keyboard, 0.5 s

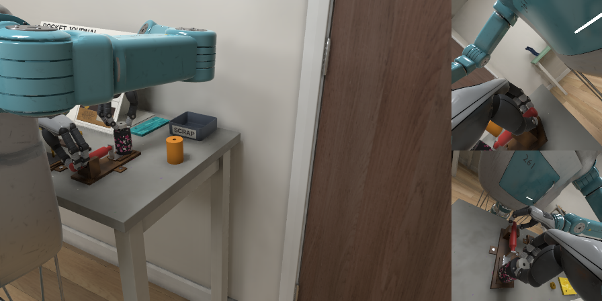R -256 382 913, -1 100 0, -87 -1 -50, 19, tips 15 29 124, 24 63 125, 6 64 125. L -333 427 781, 34 92 -19, -80 40 45, 17, tips 15 -31 124, 23 -63 125, 6 -64 125. Base. Camera 1277, 1 45 89, 100 -1 0

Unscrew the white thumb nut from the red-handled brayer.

R> r5 q35 x15 index 0 -1 0 L> x15 thumb -1 -2 -1 index 1 0 0
